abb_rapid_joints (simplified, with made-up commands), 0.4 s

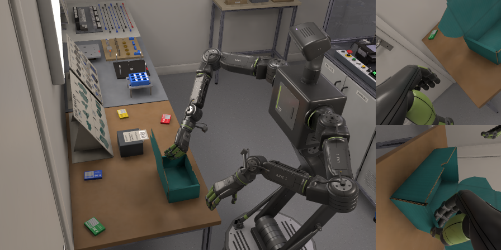R joints 87 45 -120 100 24 -15 6, 552 -141 76, 68 -9 -73, 6 100 -7, 6, tips 12 34 125, 21 56 126, 4 53 125, -13 51 122, -27 53 110. L joints 84 68 -96 124 52 -59 57, 449 244 153, -2 0 -100, -98 18 2, 72, tips 15 -3 125, 21 -90 125, 4 -90 125, -12 -91 122, -27 -93 108. Torso joints 474. Base. Camera 898 1187 1278, -24 -76 -60, -96 27 4
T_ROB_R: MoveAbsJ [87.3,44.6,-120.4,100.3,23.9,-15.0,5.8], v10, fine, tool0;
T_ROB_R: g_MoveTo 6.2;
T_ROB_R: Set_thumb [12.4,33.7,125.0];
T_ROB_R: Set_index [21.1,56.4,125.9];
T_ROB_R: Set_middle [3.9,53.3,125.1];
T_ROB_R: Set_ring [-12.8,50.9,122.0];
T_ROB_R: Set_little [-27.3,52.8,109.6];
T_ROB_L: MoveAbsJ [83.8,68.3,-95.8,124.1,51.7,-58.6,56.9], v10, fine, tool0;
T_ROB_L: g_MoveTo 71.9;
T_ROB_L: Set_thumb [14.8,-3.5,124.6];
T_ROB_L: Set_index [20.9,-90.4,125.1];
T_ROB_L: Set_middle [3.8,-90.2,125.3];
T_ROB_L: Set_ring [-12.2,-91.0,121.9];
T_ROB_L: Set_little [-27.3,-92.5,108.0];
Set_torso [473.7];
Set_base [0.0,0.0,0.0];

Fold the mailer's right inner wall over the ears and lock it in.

T_ROB_R: MoveAbsJ [86.9,44.5,-120.4,100.0,23.9,-14.8,5.9], v10, fine, tool0;
T_ROB_R: g_MoveTo 0.0;
T_ROB_R: Set_thumb [21.9,80.1,98.0];
T_ROB_R: Set_index [19.0,31.0,113.8];
T_ROB_R: Set_middle [4.9,43.9,119.6];
T_ROB_R: Set_ring [-12.7,49.3,122.0];
T_ROB_R: Set_little [-27.3,51.0,109.5];
T_ROB_L: MoveAbsJ [83.8,68.3,-95.8,124.0,51.7,-58.6,56.8], v10, fine, tool0;
T_ROB_L: g_MoveTo 72.2;
T_ROB_L: Set_thumb [14.8,-3.2,124.5];
T_ROB_L: Set_index [20.9,-90.6,125.1];
T_ROB_L: Set_middle [3.9,-90.4,125.3];
T_ROB_L: Set_ring [-12.2,-91.2,121.9];
T_ROB_L: Set_little [-27.4,-92.6,108.0];
Set_base [0.1,0.1,0.0];
